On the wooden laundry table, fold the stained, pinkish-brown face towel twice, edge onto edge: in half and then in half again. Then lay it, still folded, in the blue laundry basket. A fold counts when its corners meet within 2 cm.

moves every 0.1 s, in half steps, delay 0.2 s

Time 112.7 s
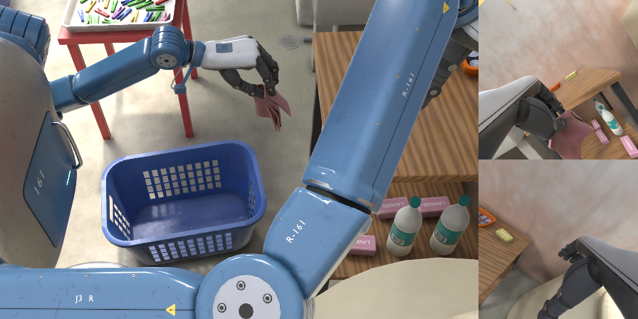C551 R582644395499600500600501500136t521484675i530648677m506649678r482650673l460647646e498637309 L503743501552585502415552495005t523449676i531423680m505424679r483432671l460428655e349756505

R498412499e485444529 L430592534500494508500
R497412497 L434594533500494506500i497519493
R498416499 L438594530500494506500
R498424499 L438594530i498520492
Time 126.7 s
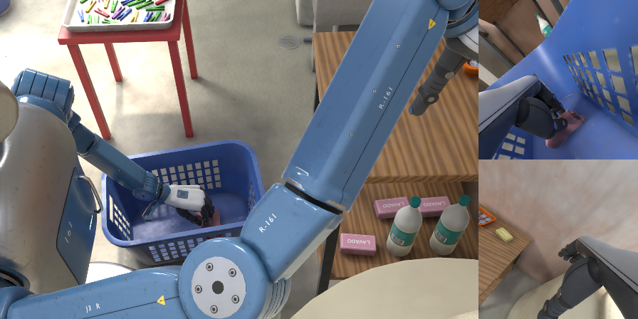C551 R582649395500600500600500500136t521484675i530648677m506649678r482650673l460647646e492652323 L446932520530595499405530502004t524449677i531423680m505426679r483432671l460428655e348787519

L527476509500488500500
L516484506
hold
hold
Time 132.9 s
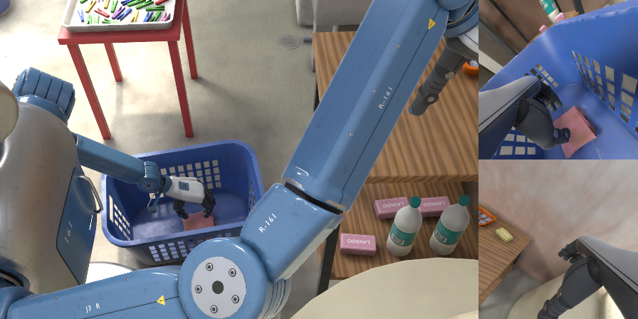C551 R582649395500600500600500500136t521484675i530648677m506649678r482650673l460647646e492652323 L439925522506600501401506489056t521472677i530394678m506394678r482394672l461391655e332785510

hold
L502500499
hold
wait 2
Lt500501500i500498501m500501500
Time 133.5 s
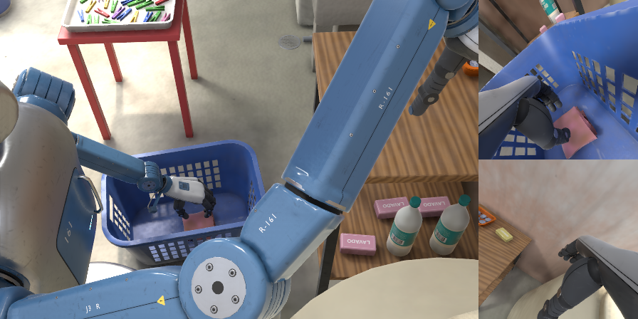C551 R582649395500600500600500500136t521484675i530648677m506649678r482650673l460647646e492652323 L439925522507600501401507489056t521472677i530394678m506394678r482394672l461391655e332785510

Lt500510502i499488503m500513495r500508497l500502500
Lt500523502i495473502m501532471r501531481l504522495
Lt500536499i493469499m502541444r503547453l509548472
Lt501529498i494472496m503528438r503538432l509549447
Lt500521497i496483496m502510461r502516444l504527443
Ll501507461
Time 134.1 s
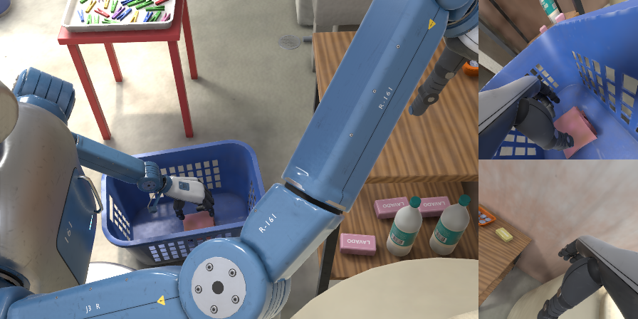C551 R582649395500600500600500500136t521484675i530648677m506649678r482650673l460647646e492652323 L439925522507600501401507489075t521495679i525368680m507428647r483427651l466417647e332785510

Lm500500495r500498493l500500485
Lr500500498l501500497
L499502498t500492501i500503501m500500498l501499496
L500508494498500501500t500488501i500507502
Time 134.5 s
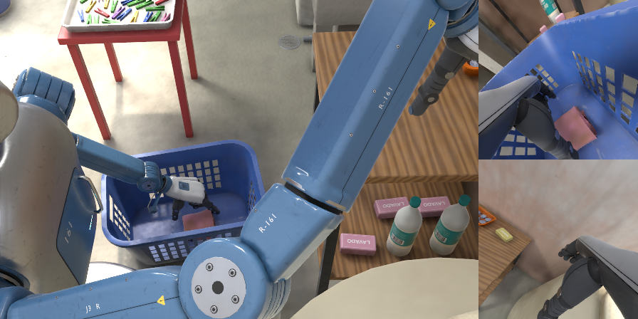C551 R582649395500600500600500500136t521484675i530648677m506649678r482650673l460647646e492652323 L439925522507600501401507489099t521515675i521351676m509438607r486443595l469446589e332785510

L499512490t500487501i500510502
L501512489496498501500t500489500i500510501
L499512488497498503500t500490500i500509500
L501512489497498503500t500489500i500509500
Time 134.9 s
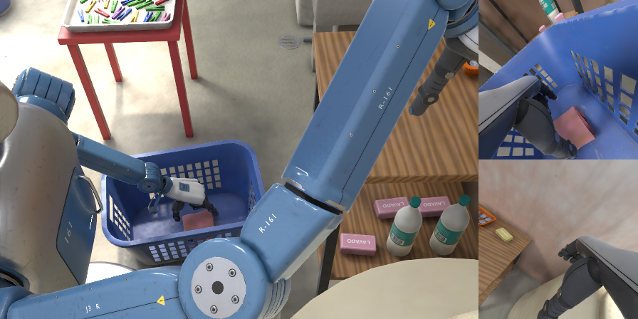C551 R582649395500600500600500500136t521484675i530648677m506649678r482650673l460647646e492652323 L439926521506600500401506489084t522503676i521359678m509438605r486443594l470445585e333786510

L501514487t500489500i500510500
L501514489496500501500t500489500i500511500
L501512487496500501500t500489500i500510500
L500512492496498501500t500490500i500510500
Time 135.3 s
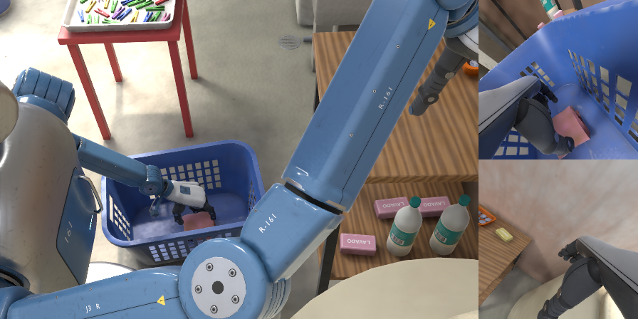C551 R582649395500600500600500500136t521484675i530648677m506649678r482650673l460647646e492652323 L439929519505600497401504488064t522490676i521371678m509438605r486443594l470445585e334787509

L498514486497498503500t500491500i500510500
L501512489497498503500t500491500i500511500
L503512487496498501500t500498500i500511500
L501512489496498501500t500498500i500505500
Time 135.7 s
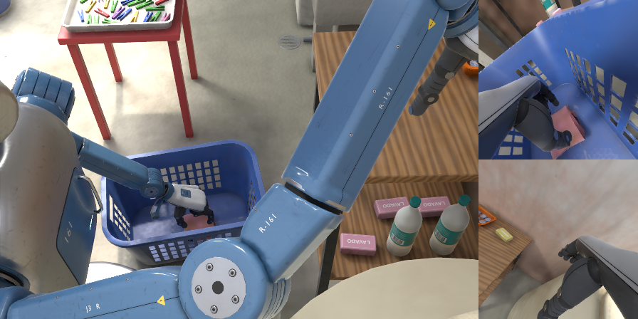C551 R582649395500600500600500500136t521484675i530648677m506649678r482650673l460647646e492652323 L439931517503600495401503487045t522478676i521385678m509438605r486443594l470445585e337788510

L499514488t500498500i500504500
L501512489497500503500t500494500i500506499m500500499r500499499l500500499
L501512487t499500500i500502500m500500501r500499500
L502512491496498501500t500499500i500502500m500500501
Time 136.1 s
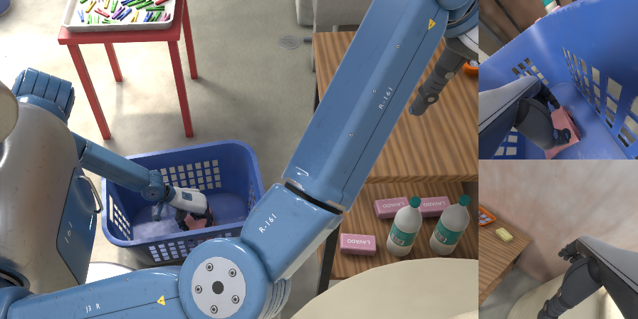C551 R582649395500600500600500500136t521484675i530648677m506649678r482650673l460647646e492652323 L439934514502600492401501486036t522473677i522394678m509438605r486443594l470445585e339789510

L499514488496498501500t500501500i500498500m500500501l501500500
L501512489496498501500
L501512487
L502512491497498503500
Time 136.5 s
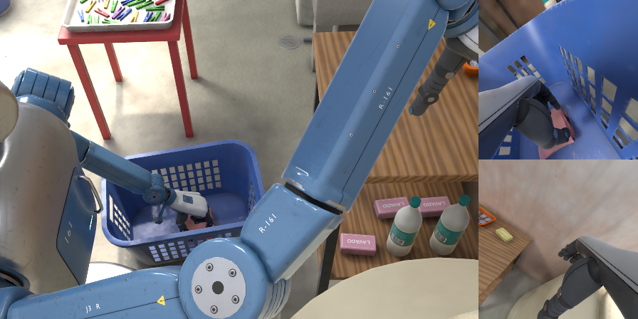C551 R582649395500600500600500500136t521484675i530648677m506649678r482650673l460647646e492652323 L439937512501599490401499485033t521471677i522397678m509439606r486443594l470445584e342790511

L501512489
L501512489496500501500
L499510490498500501500
hold
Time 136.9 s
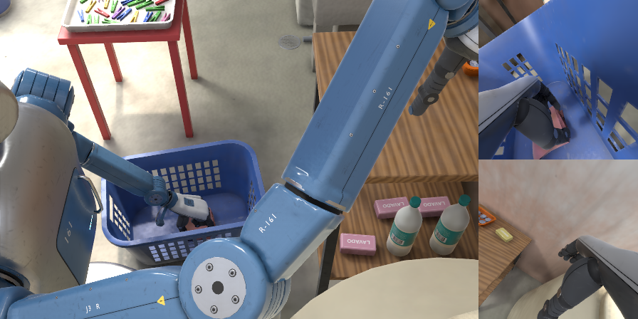C551 R582649395500600500600500500136t521484675i530648677m506649678r482650673l460647646e492652323 L440939509500599487401498484033t522471677i522396678m509438606r486442594l470444584e344791511

hold
L501500502500500500500
hold
hold
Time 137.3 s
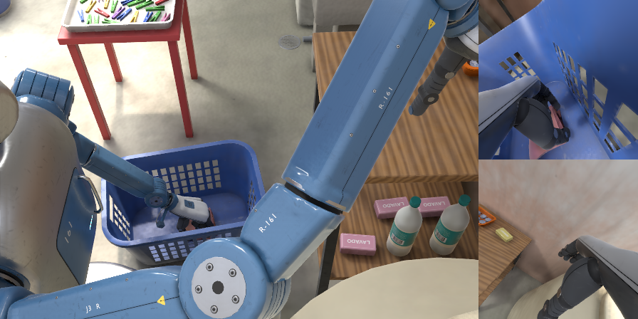C551 R582649395500600500600500500136t521484675i530648677m506649678r482650673l460647646e492652323 L440940508499599486401497484033t522471677i522395678m509438606r486442594l470444584e345791511

L498510501
L498518501499500498500
L498524501499502498500
L499524502
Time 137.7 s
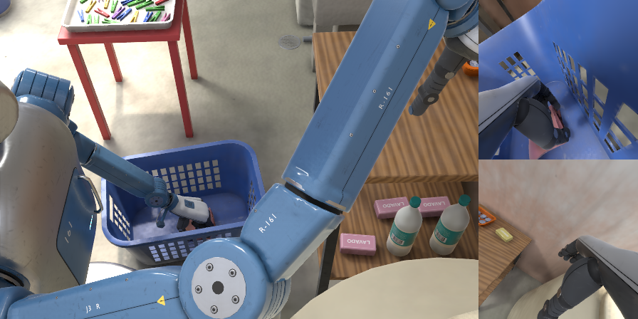C551 R582649395500600500600500500136t521484675i530648677m506649678r482650673l460647646e492652323 L440941508499599486401497484033t522471677i522395678m509438606r486442594l470444584e346791512

L499522502499502498500
L499518502
L499512502
hold
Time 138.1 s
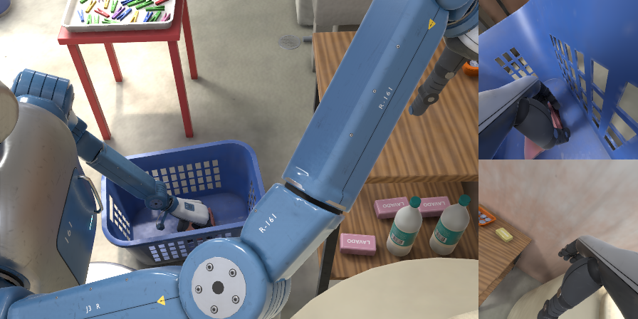C551 R582649395500600500600500500136t521484675i530648677m506649678r482650673l460647646e492652323 L439946508500599485401498485033t522471677i522395678m509438606r486442594l470444584e353792515

hold
L500498500502500499500
hold
hold
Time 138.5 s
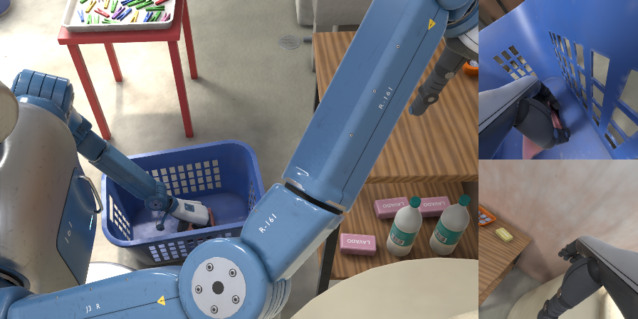C551 R582649395500600500600500500136t521484675i530648677m506649678r482650673l460647646e492652323 L439947509501599485401498485033t522471677i522395678m509438606r486442594l470444584e356792516

hold
L500502500
L499504498
L499504498
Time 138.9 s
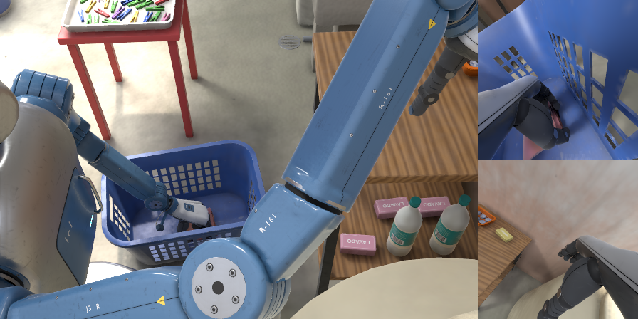C551 R582649395500600500600500500136t521484675i530648677m506649678r482650673l460647646e492652323 L439947509501599486401499485033t522471677i522395678m509438606r486442594l470444584e355792515

L499504498
L502504499
L502506499
L499506498
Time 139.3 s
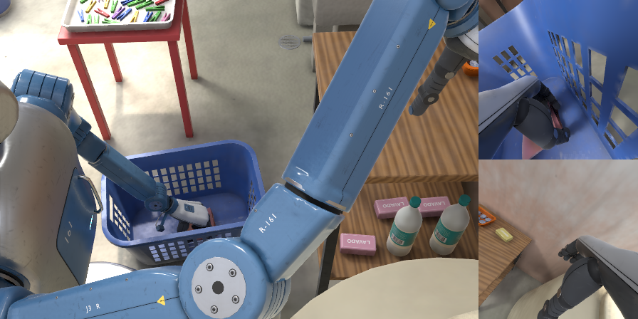C551 R582649395500600500600500500136t521484675i530648677m506649678r482650673l460647646e492652323 L439948509501599486401499485033t522471677i522395678m509438606r486442594l470444584e355792515

L498506499
hold
Li499501500
hold
hold
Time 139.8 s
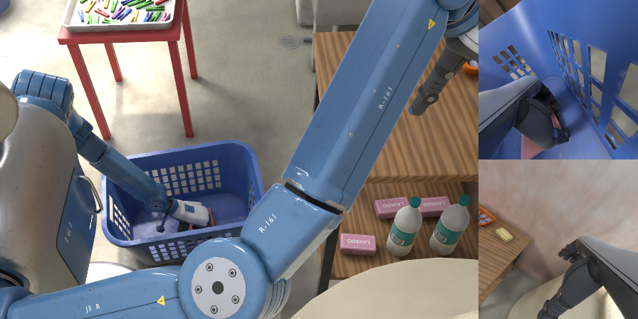C551 R582649395500600500600500500136t521484675i530648677m506649678r482650673l460647646e492652323 L439949509501599486401499485033t522471677i521396678m509438606r486442594l470444584e356793515

Lt500503500i500497500
L498506501t500508500i500493500
Lt500513500i500488500
Lt500513500i500486501
Lt500506500i500487501
Lt500499500i500490500
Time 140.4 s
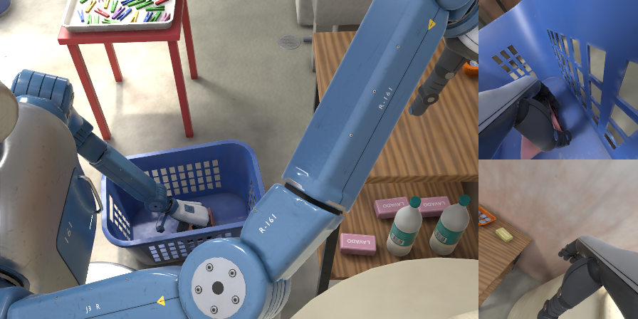C551 R582649395500600500600500500136t521484675i530648677m506649678r482650673l460647646e492652323 L439949509501599486401499485045t521481677i521390678m509438606r486442594l470444584e357793515

L499504498
Li500494500
Lt500494500i500504500m500500499r500500499
Lt501490499i501511500m500500496r500500496l500500497
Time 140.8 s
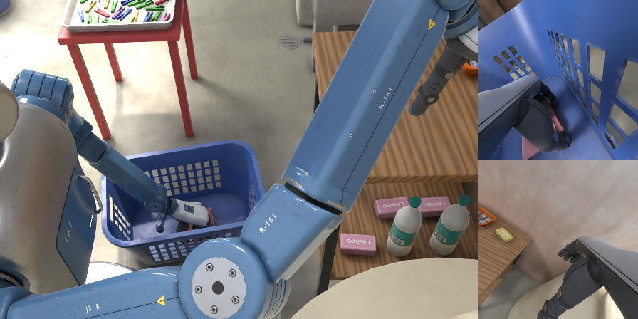C551 R582649395500600500600500500136t521484675i530648677m506649678r482650673l460647646e492652323 L439949509502599486401500485052t521482677i521380678m509438606r486442594l470444584e356793515

Lt501484498i501519499m500501495l501500496
Lt501483498i502520499m500500495r500500496
L496506499t500490499i501512499m500500495r500500496l501499496
Lm500500495r500500496
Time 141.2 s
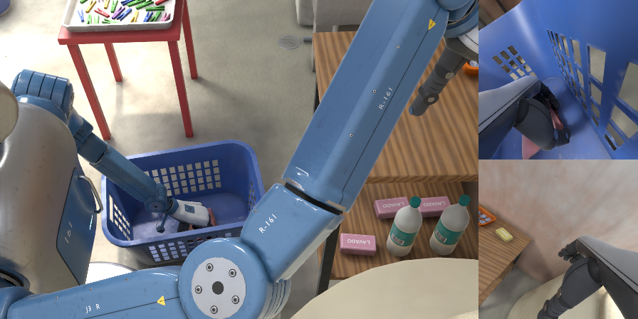C551 R582649395500600500600500500136t521484675i530648677m506649678r482650673l460647646e492652323 L440949508502599486401500485032t522470675i522393677m509439601r486443590l470444581e357793515

Lt499500501i499501500m500500496r500499496l501499497
Lt499502501i499499501m500500496r500499496l500499497
Lm500499497
Lt500501501m500499500r499499499l500499500
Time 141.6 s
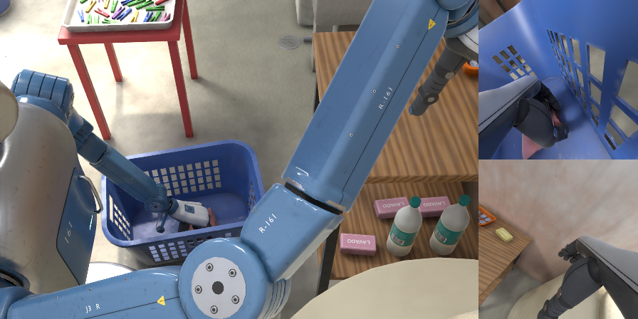C551 R582649395500600500600500500136t521484675i530648677m506649678r482650673l460647646e492652323 L440949508502599486401499485023t522463675i522400677m509439596r486442586l470443577e357793515

L498504501m500499503r500499502l500501502
L498502501i499498500m500500505r500500504l501501504
Li499499500m500500505r500500504l501501504
Lm500501504r500501504l501501503
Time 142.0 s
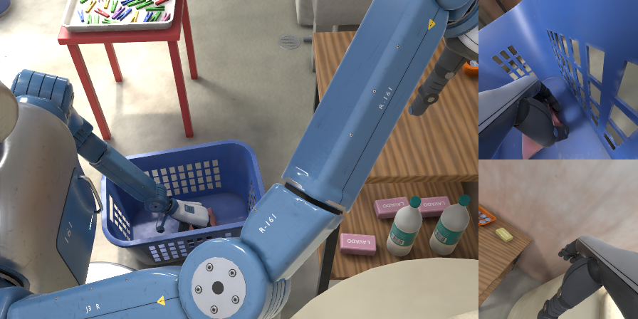C551 R582649395500600500600500500136t521484675i530648677m506649678r482650673l460647646e492652323 L440949508502599486401499485025t522465676i522400677m509438596r486442585l469443577e357793515

Lm500500504l500501503
Li500499501r500501502
Lm500500502r500500502
Lm500500502l501500501
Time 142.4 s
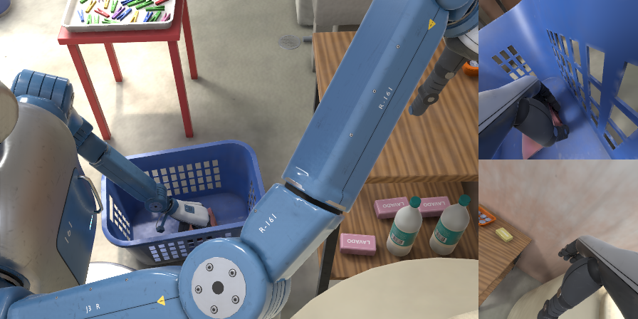C551 R582649395500600500600500500136t521484675i530648677m506649678r482650673l460647646e492652323 L439949508501599486401499485025t522465676i522399677m509438601r486443590l470444582e356793515

hold
L498504501i500499500r500500501
hold
L498502501
Ll500500501
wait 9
Lt497515500i503492500
hold
Lt498513500i503492501
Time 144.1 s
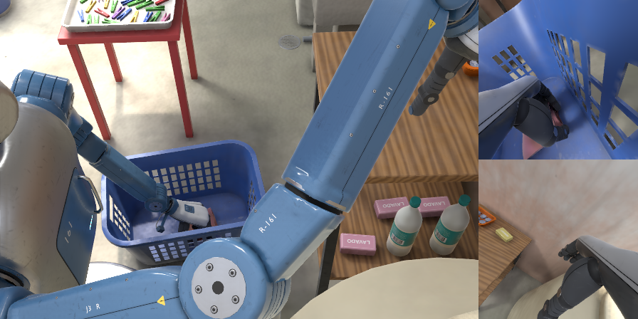C551 R582649395500600500600500500136t521484675i530648677m506649678r482650673l460647646e492652323 L439949508501599486401499485025t522465677i522399678m509438604r486443592l470445584e356793515

Li504491501
Li504491500
Li504492500
hold
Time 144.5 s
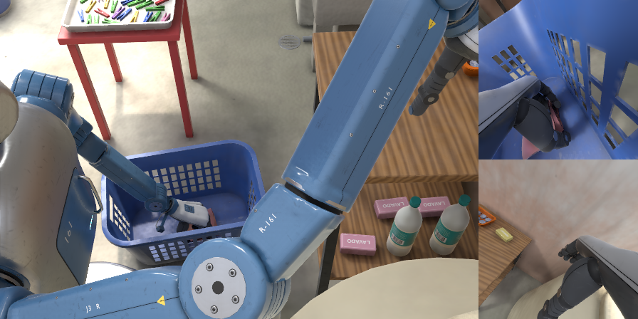C551 R582649395500600500600500500136t521484675i530648677m506649678r482650673l460647646e492652323 L439949509501599486401499485044t519480677i526391678m509438604r486443592l470445584e356793515

hold
hold
L499482498t502496500i492500500m500500502r500500502l500500501
L501464498498498501500t502493500i491504500
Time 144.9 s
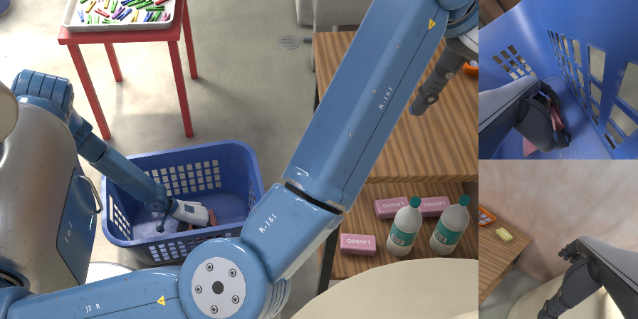C551 R582649395500600500600500500136t521484675i530648677m506649678r482650673l460647646e492652323 L439949509501599486401499485048t519480677i530385678m509438604r486443592l470445584e356793515

L504460501497492497500t502490500i493508500
L509472504494484493500t500489500i498510500
L510486506489476491500t500490500i500510500
L515496508489472489500t500491500i500511500
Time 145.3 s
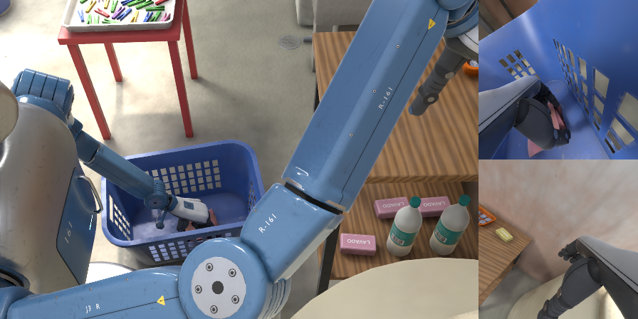C551 R582649395500600500600500500136t521484675i530648677m506649678r482650673l460647646e492652323 L440942508502599485402499481037t521472677i521390678m509438605r486443594l469445585e349791514

L513502509489470489500t500497500i500507500
L514502506488468487500t500497500i500506500
R497500497 L515500510488468487500t500497499i500505499
L514502506489468489500t502487497i502514497m500500497r500500497l501499497
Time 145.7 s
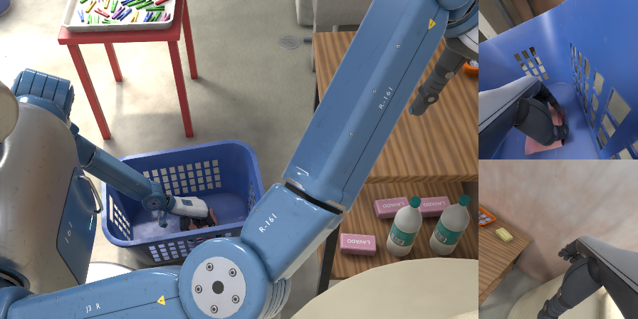C551 R582649395500600500600500500136t521484675i530648677m506649678r482650673l460647646e492652323 L443941510513597478407504462022t521463677i521401678m509438605r486443594l469445585e347793510

L514502506489468489500t500501500i500501500m499500500r499500500l501500500
L514504506489468489500t501495499i501506499m500500498r500500498l501500499
L515502508488470487500t499506501i498495501m500500502r500500502l500501502
L514504506489470489500t500503501i499498501r500500501l500500501
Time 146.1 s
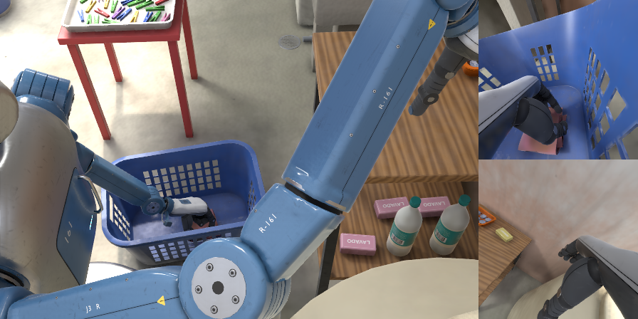C551 R582649395500600500600500500136t521484675i530648677m506649678r482650673l460647646e492652323 L447941511527592473419507442013t522458676i522408677m509438604r486443593l470444584e346796505

L514502505489468489500i499496501
L513504503489468489500
L511504503491474490500
L510502506494480493500
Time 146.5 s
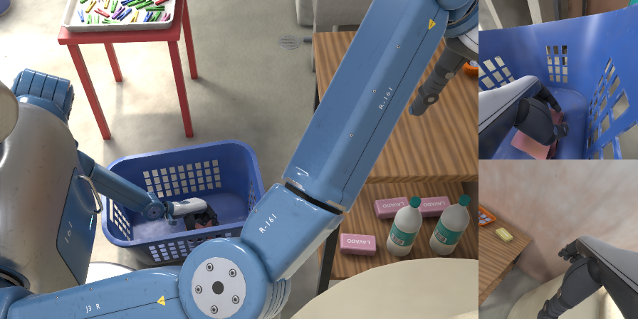C551 R582649395500600500600500500136t521484675i530648677m506649678r482650673l460647646e492652323 L451941513540587472434506425018t521461677i522405678m509438605r486443594l470445585e347799499

L505502503497488497500
hold
hold
hold
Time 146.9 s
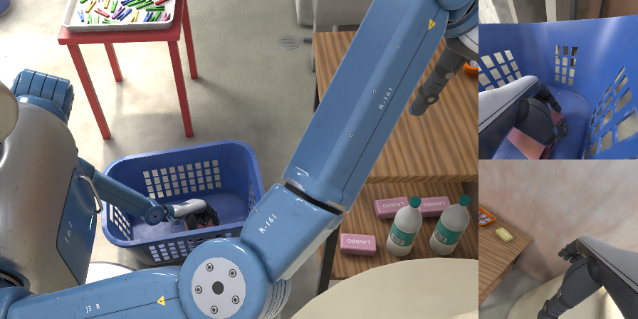C551 R582649395500600500600500500136t521484675i530648677m506649678r482650673l460647646e492652323 L452941514547584473444505418018t521461677i522405678m509438605r486443594l470445585e348801494

L503508503
L505516509
L505520509
L502524506
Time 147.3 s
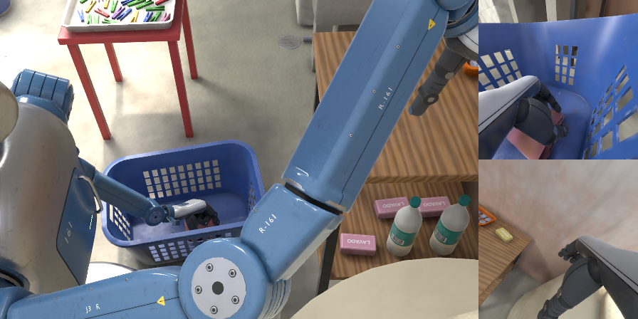C551 R582649395500600500600500500136t521484675i530648677m506649678r482650673l460647646e492652323 L453942514548584473444506417018t521461677i522405678m509438605r486443594l470445585e349802494

L501522504
L501520502
L500512500
hold
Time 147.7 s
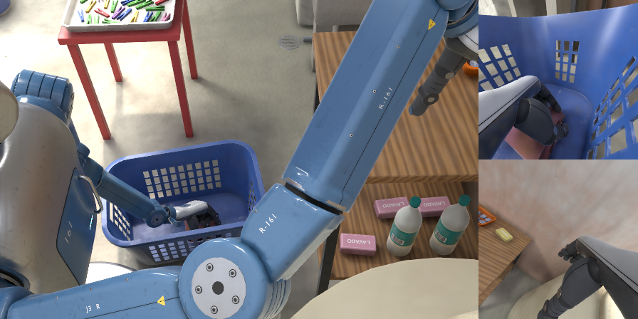C551 R582649395500600500600500500136t521484675i530648677m506649678r482650673l460647646e492652323 L453946515548584473444506418018t521461677i522405678m509438605r486443594l470445585e355803495

L498502501
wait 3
L500502500i499500500
hold
L500504500
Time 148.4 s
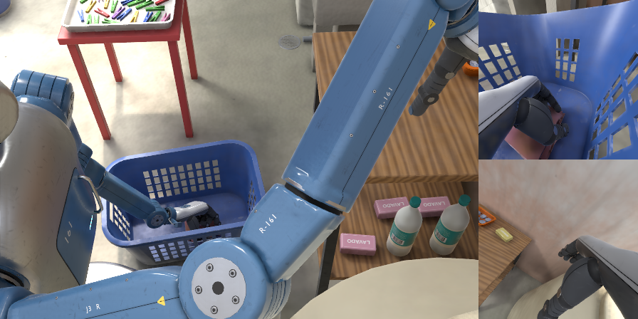C551 R582649395500600500600500500136t521484675i530648677m506649678r482650673l460647646e492652323 L453948515547584473444506418018t521461677i522405678m509438605r486443594l470445585e357804495

hold
hold
hold
hold
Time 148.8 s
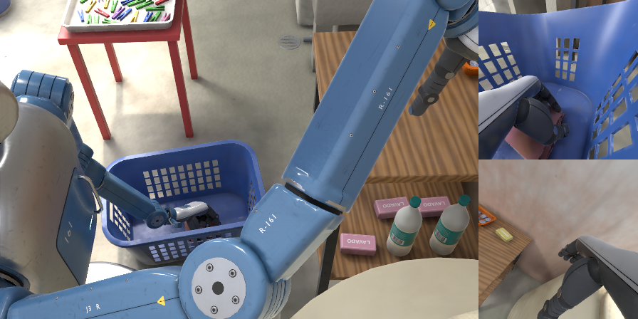C551 R582649395500600500600500500136t521484675i530648677m506649678r482650673l460647646e492652323 L453948515547584474444506418018t521462677i521406678m509438605r486443594l470445585e358804495

hold
L499502498
L499504498501500498500
L499506498503500497500
L499504498503500497500
L499504498504500499500
Lt499501500
hold
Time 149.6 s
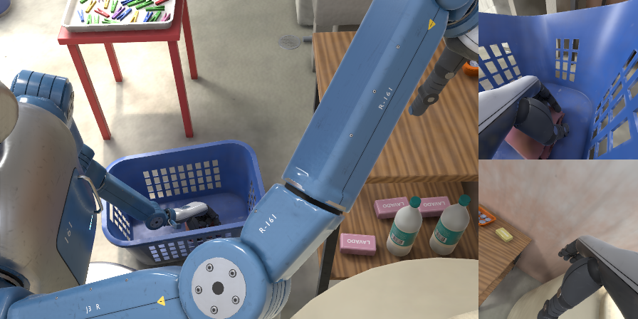C551 R582649395500600500600500500136t521484675i530648677m506649678r482650673l460647646e492652323 L453948515549584475444508418018t522461677i521405678m509438605r486443594l470445585e359804495

Lt498501500
L500502500
hold
Lt498501500
hold
Lt498501500
hold
Lt497501500
Lt499498500i500504500
Lt499494500i500507500
Lt499490500i501510500
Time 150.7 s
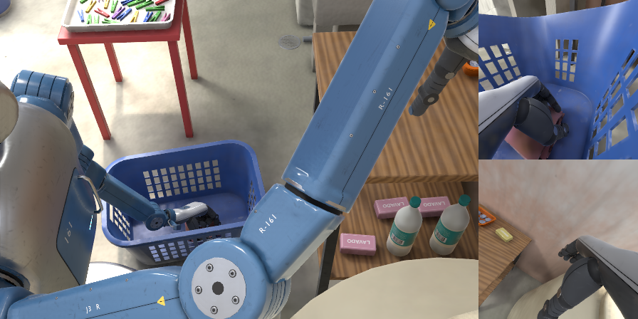C551 R582649395500600500600500500136t521484675i530648677m506649678r482650673l460647646e492652323 L453948515549584476444509418018t522461676i521405678m509438605r486443594l470445585e358804494

Lt499494500i500506500
Lt500496500i501506500
Lt500500499i501503500
Lt501490497i502512496m500500498r500500498l500500498
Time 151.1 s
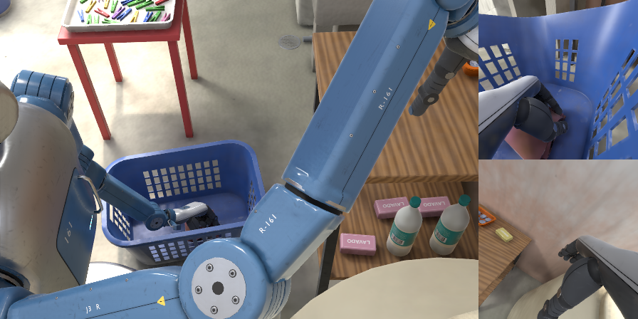C551 R582649395500600500600500500136t521484675i530648677m506649678r482650673l460647646e492652323 L453948515549584476444509418007t522454677i522413679m509438605r486443594l470445585e358804494

Lt501481494i503520493m500501495r500500496l501500496
Lt501479494i503521492r500500496l501499496
Lm500500495r500500496l501499496
Li502512495m500500495r500500496l501499496
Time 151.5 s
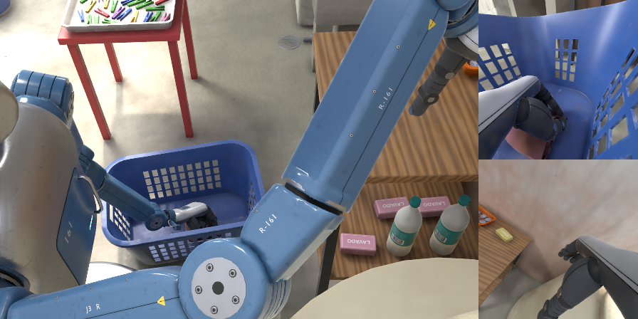C551 R582649395500600500600500500136t521484675i530648677m506649678r482650673l460647646e492652323 L453948515549584476444509418000t523447674i524424676m509439602r486443591l470444582e359804494

Lt500488496i502511496r500500496
Lt500491497i501509497m500500496r500499496l500499497
Lt500494498i501506498m500500496r500499496l500499497
Lt500496499i501504499m500500496r500499496l500499497
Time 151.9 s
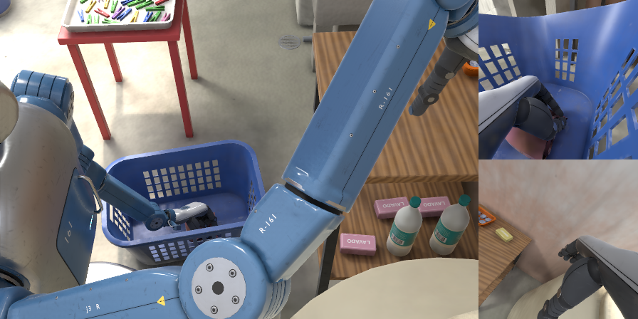C551 R582649395500600500600500500136t521484675i530648677m506649678r482650673l460647646e492652323 L453948515549584476444509418000t523446675i524424676m509439597r486443586l470443578e359804494

Lt499498500i500502500m500500496r500499496l500499497
Lt499499500i500501500m500499497r499499497
Lt499500500i500500501m500498498r499498499
Lt499500500i500499500m500499501r499499501l501500502
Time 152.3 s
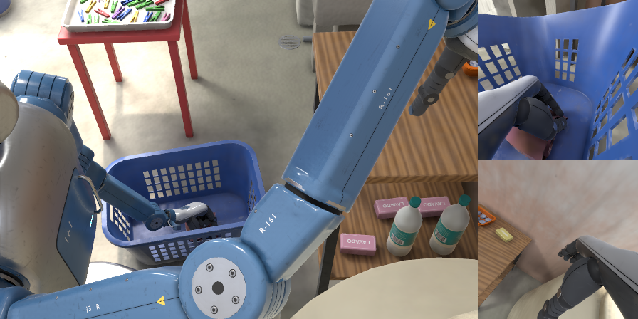C551 R582649395500600500600500500136t521484675i530648677m506649678r482650673l460647646e492652323 L453948515549584476444509418000t523447675i523423677m509438592r486442581l469442574e359804494

Li499499501m500500504r500500504l501501503
Lt499501501i499498501m500501506r500501505l501502504
Lm499501506r500501505l501502504
Lm499500505r500501504l501501504
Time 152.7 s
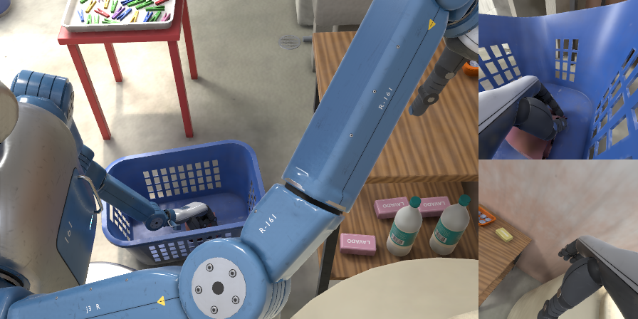C551 R582649395500600500600500500136t521484675i530648677m506649678r482650673l460647646e492652323 L453948515549584476444509418000t522448676i523422677m510437594r486441583l470442576e359804494

Lt499500500m500500504r500500503
L500500500498500501500m500500503r500500503l500500503
L501500502491500505500m500500503
L503502503484500511500r500501502
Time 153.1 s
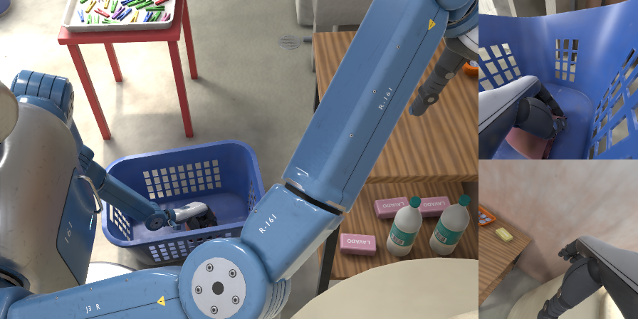C551 R582649395500600500600500500136t521484675i530648677m506649678r482650673l460647646e492652323 L453948515549584476444509418000t522448676i523422678m509438600r486442589l470444580e359804494

L504500505481500514500m500500502r500501502l501501501
L503500503479500514500
L501500504483500513500l500500501
L501500502488500509500m500500501l500500501
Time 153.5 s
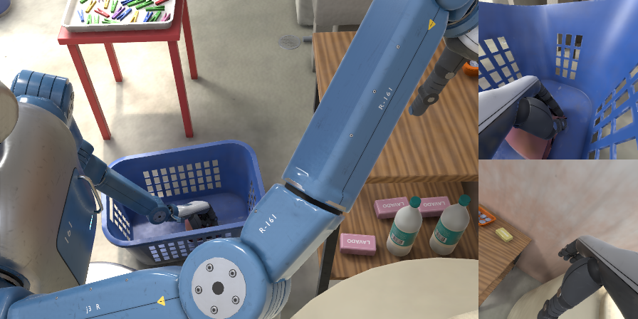C551 R582649395500600500600500500136t521484675i530648677m506649678r482650673l460647646e492652323 L453948515543584467444496417000t522449676i523422678m509438603r486443591l470444582e358803498

L500502500493502506500
L500502500r500500501
hold
L499502498500500500500
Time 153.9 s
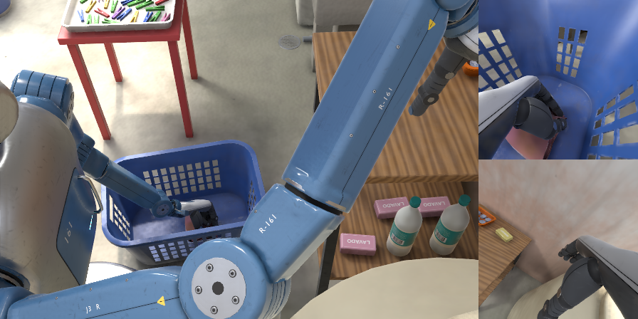C551 R582649395500600500600500500136t521484675i530648677m506649678r482650673l460647646e492652323 L453948516538583460444486418000t521449676i523422678m509438604r486443592l470445583e359800503

hold
Lt499513500
hold
Lt499514500
Lt498512500
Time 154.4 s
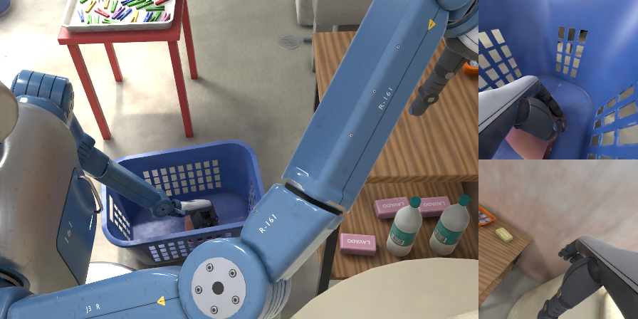C551 R582649395500600500600500500136t521484675i530648677m506649678r482650673l460647646e492652323 L453948515538583460444486418004t521455676i523422678m509438604r486443593l470445583e359800503

L500502500t499508500
hold
hold
hold
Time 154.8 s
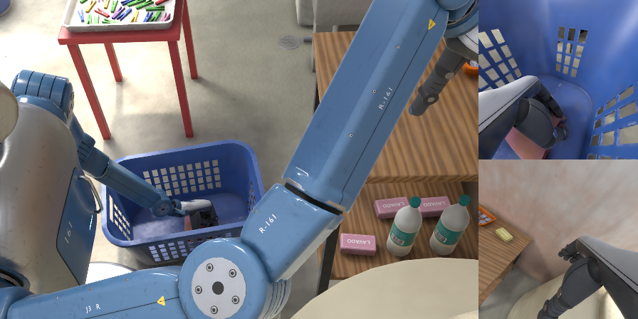C551 R582649395500600500600500500136t521484675i530648677m506649678r482650673l460647646e492652323 L453948516538583460444486418018t519469676i523422678m509438604r486443593l470445583e359800503

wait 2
L501486498
L499470498
L496460501504506501500
L493458506509512502500
L491466507513520503500
